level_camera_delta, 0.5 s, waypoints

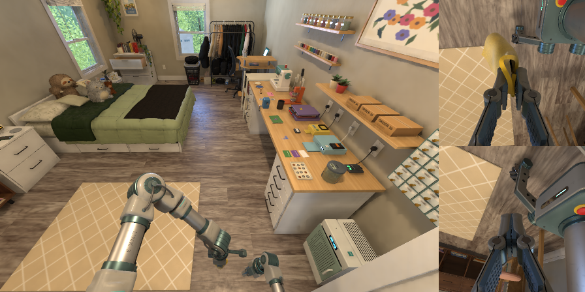R 141 1118 235, -45 89 -3, 42 19 -89, 0. L 3 866 221, 1 100 -4, -9 -4 -100, 7. Base. Head 5 40. Camera 1699, 0 65 76, 100 0 0

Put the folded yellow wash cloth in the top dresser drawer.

R500500499500500500500 L500500499500500500498 B511501501
